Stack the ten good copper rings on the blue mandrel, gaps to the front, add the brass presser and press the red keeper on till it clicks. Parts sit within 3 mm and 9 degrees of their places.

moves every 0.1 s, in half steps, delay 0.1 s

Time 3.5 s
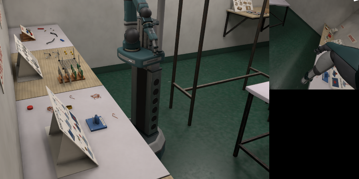C528 R531643647501600500530500405096t515488623i521606624m504606625e492564754

hold
B500500502
B500500507
B500500515
B500500524
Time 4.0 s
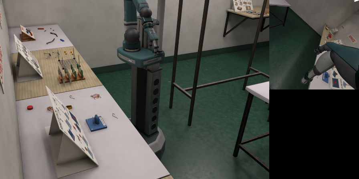C528 R532643648501600500531500405096t515488623i521606624m504606625e492564754

B500500532
B500500539
R501500502 B500500546
B500500552
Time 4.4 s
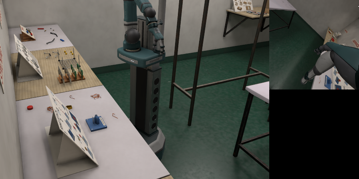C528 R542643650501600500540500409096t515488623i521606624m504606625e491564752

B500500558
B500500564
B500500570
B500500575
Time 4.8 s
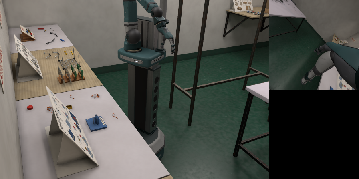C528 R558643658501600500556500417096t515488623i521606624m504606625e490564749

B500500578
R501500502 B500500581
B500500584
B500500587
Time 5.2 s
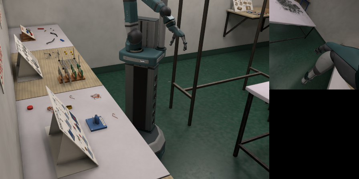C528 R577643671501600501573500432096t515488623i521606624m504606625e490564745

B500500588
B500500588
B500500588
B500500588
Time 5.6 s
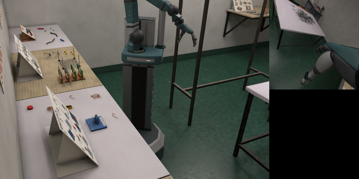C528 R594643691500600501588500452096t515488623i521606624m504606625e491564741

B500500587
B500500584
B500500580
B500500576
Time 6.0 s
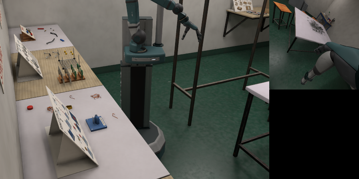C528 R605643713500600501597500475096t515488623i521606624m504606625e494564737

B500500573
B500500568
B500500562
B500500556
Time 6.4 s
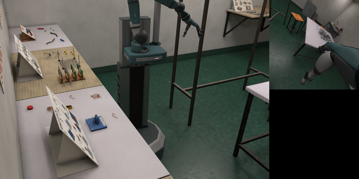C528 R610643733500600501600500495096t515488623i521606624m504606625e496564734

B500500550
R502500499 B500500543
B500500535
B500500528
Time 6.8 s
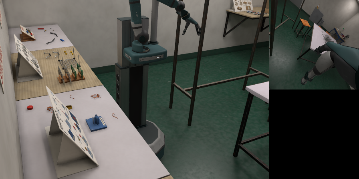C528 R611643747500600501600500509096t515488623i521606624m504606625e498564732

B500500520
R499500498 B500500513
hold
B505500501
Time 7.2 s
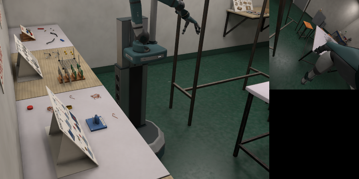C528 R611643753500600501599500514096t515488623i521606624m504606625e499564731

B514500499
B524500499
B532500499
B540500500
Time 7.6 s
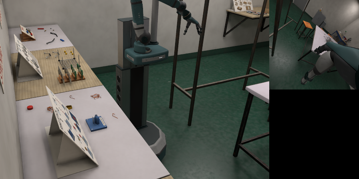C528 R614643747500600501599500514096t515488623i521606624m504606625e502564727

B548500500
B556500500
B562500500
B566500500
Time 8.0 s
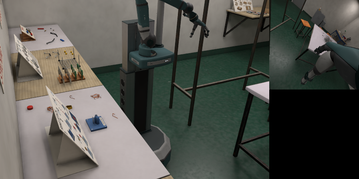C528 R624643729500600501599500514096t515488623i521606624m504606625e511564710

B569500500
B572500500
B574500500
B574500500
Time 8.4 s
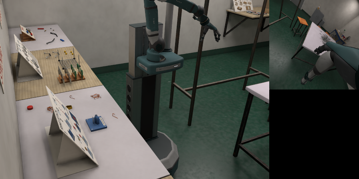C528 R638643703500600501599500514096t515488623i521606624m504606625e525564686

B572500500
B569500500
B565500500
B560500500
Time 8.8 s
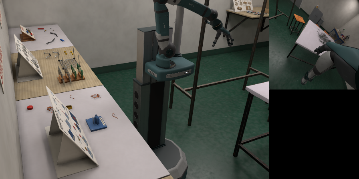C528 R652643678500600501599500514096t515488623i521606624m504606625e539564659

B554500500
B547500500
R498498501 B540500500
B531500500
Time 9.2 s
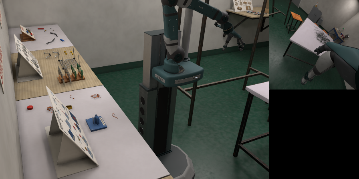C528 R663643659500600501599500514096t515488623i521606624m504606625e550564640

B522500500
B512500500
B504500498
B500500492
